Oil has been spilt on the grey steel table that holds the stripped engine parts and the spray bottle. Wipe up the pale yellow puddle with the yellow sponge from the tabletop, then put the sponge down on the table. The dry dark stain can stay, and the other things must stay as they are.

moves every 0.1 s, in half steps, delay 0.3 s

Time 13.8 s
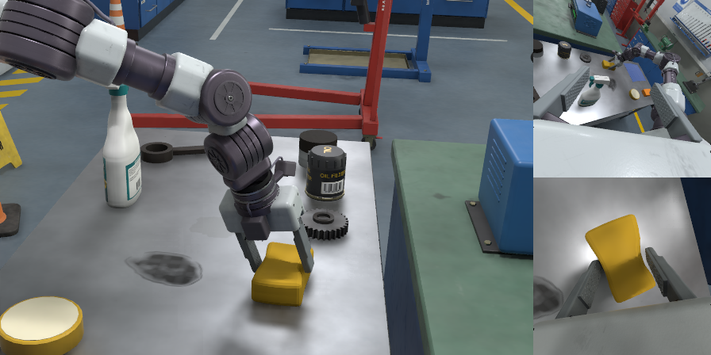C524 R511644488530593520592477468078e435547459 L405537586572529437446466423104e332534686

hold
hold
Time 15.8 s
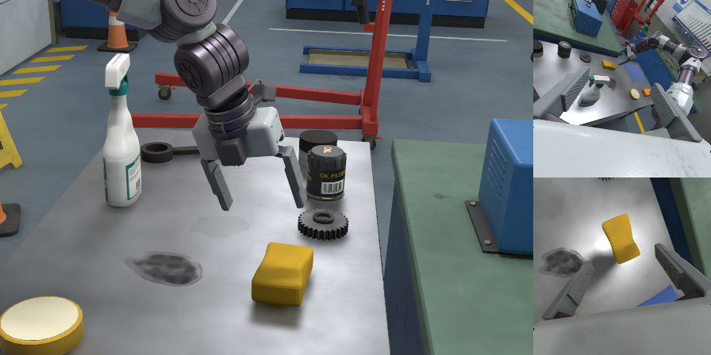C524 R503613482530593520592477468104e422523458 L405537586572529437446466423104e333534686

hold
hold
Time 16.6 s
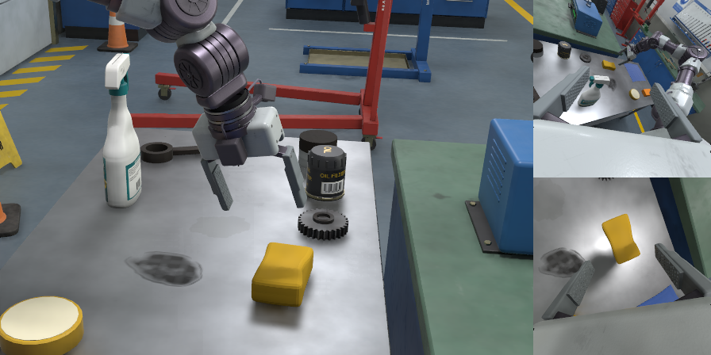C524 R503613482530593520592477468104e422523458 L405537586572529437446466423104e333534686

hold
hold
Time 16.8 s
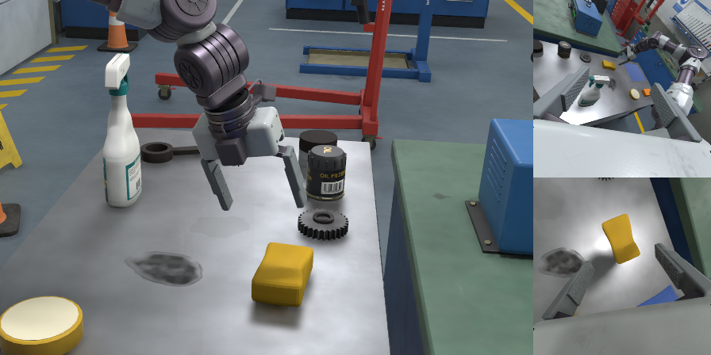C524 R503613482530593520592477468104e422523458 L405537586572529437446466423104e333534686

done
